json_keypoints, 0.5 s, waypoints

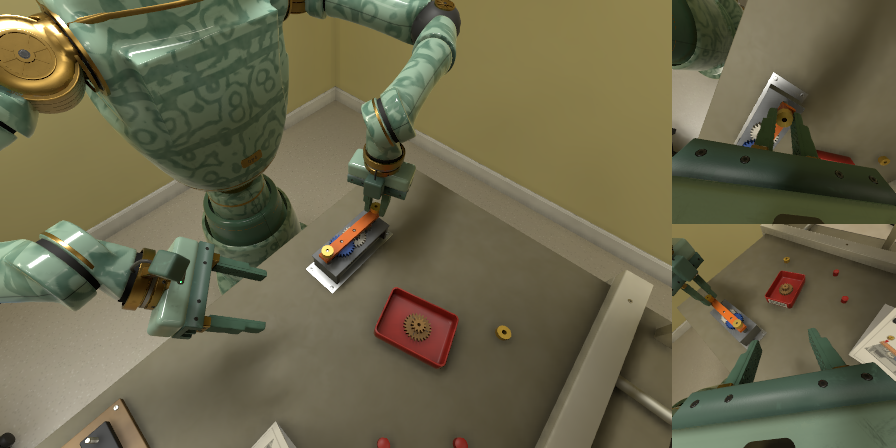R 484 -224 175, 51 58 -64, 75 -66 0, 66. L 470 76 94, 1 0 -100, 95 31 1, 21. Base. Camera 677 -265 588, -39 42 -82, 73 68 0
{"right": {"points": [422.7, -293.4, 251.8, 451.2, -195.6, 175.3, 516.0, -251.9, 175.6]}, "left": {"points": [468.6, 75.8, 213.7, 489.1, 82.7, 93.9, 450.5, 70.0, 93.5]}, "base": [0.0, 0.0, 0.000]}

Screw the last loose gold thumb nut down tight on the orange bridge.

{"right": {"points": [422.9, -293.5, 252.0, 451.4, -195.7, 175.4, 516.2, -252.0, 175.7]}, "left": {"points": [468.6, 76.4, 212.9, 483.2, 64.4, 93.0, 457.0, 89.9, 92.8]}, "base": [0.4, 0.5, 0.000]}
